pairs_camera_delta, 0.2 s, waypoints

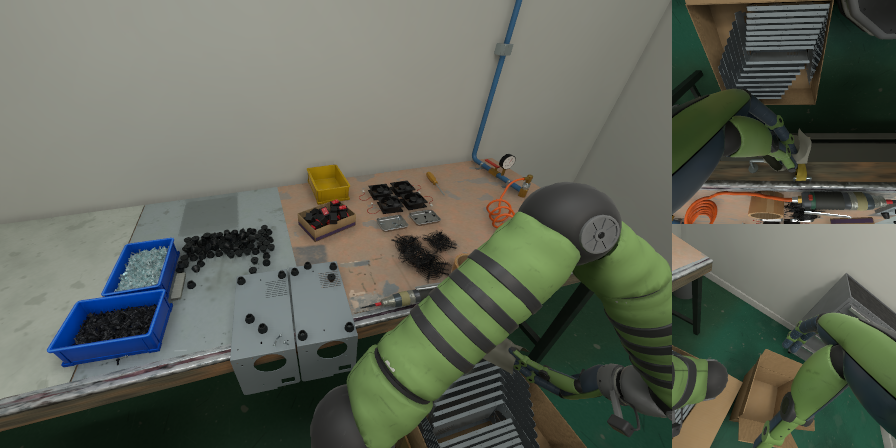R 557 204 292, 0 80 60, 96 -16 22, 118, tips 15 -28 141, 23 110 144, 6 110 144. L 401 291 666, -67 -29 68, -28 -75 -59, 0, tips 15 -34 146, 24 -46 145, 6 -45 144. Camera 1414, 0 -80 -60

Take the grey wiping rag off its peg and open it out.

R: position x=+0 y=+0 z=+0 rotation rx=+0.1 ry=+0.0 rz=-0.1 | L: position x=-11 y=-29 z=-19 rotation rx=-0.4 ry=-1.7 rz=-11.2 thumb thumb_x=+1 thumb_y=-11 thumb_z=-1 index index_x=-2 index_y=+8 index_z=-4 middle middle_x=+0 middle_y=+4 middle_z=-2
